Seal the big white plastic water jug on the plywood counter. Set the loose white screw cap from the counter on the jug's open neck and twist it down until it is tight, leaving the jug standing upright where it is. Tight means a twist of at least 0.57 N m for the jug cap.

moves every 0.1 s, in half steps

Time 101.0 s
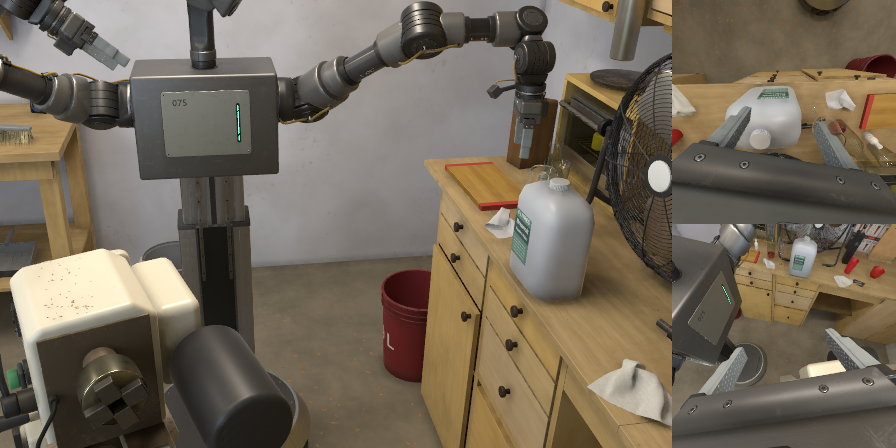C527 R393596613574565518545472415110e299597622 L612654652500600500509500600088e550587665

hold
hold
hold
hold
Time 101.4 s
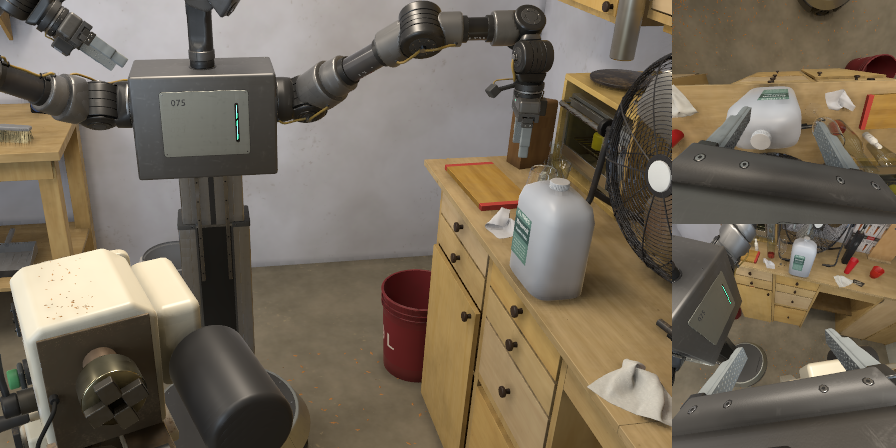C527 R392596613574565518545472415110e299597622 L611653652500600500509500600088e550587665

hold
hold
hold
hold
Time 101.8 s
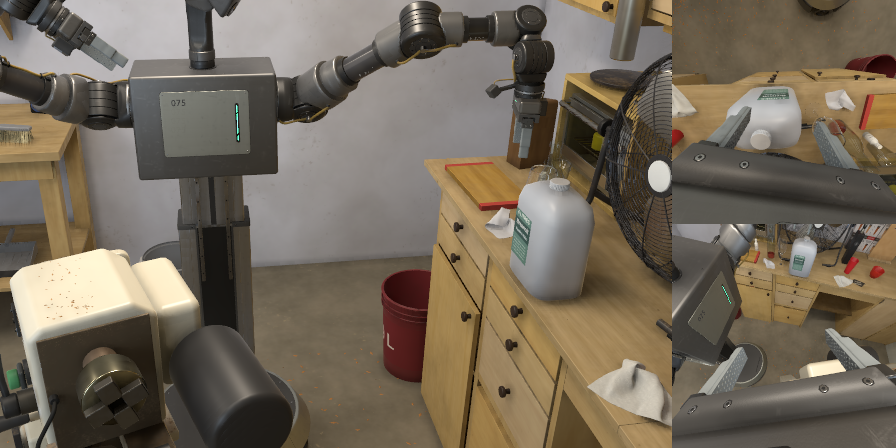C527 R392597613574565518545472415110e299597622 L611653651500600500509500600088e550587665

hold
hold
hold
hold
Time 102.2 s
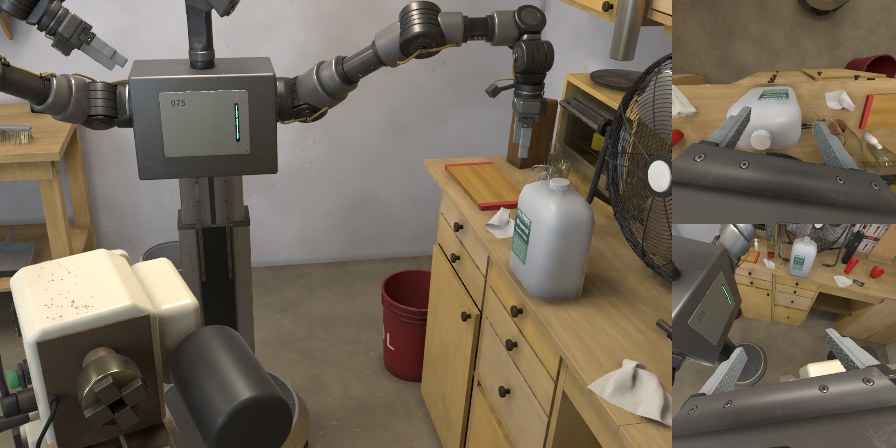C527 R392597613574565518545472415110e299597622 L611653652500600500509500600088e550587665

done
